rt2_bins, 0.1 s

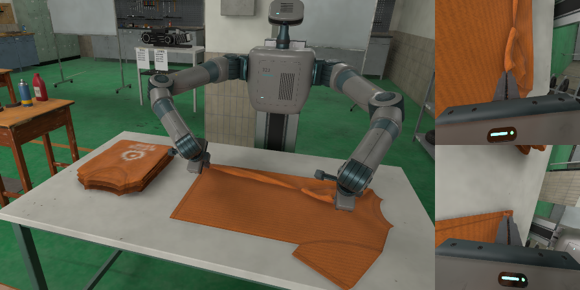R 491 -232 33, -76 0 -65, -65 0 76, 4. L 607 279 34, -66 0 -75, -75 0 66, 3. Base. Camera 1552 116 627, -88 -25 -41, -28 96 1

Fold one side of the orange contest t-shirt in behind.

0 128 128 128 128 126 127 255 130 128 128 128 126 128 253 128 128 128
